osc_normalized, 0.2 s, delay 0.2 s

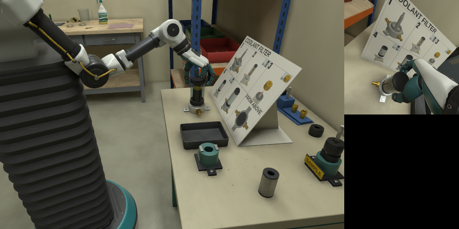R 562 -227 131, 0 1 -100, 85 -53 -1, 67, tips 15 6 125, 23 87 125, 6 87 125, -10 40 65, -22 39 58. Base. Camera 110 -951 491, 36 78 -52, 90 -43 -2

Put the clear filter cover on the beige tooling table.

[0.001, -0.002, -0.001, 0.005, 0.000, -0.615, -0.39, 0.000, 0.000, 0.000, 0.000, 0.000, 0.000, 0.000, 0.000, 0.000, 0.000, 0.000, 0.000, 0.000, 0.000, 0.000, 0.000, 0.000, 0.000]
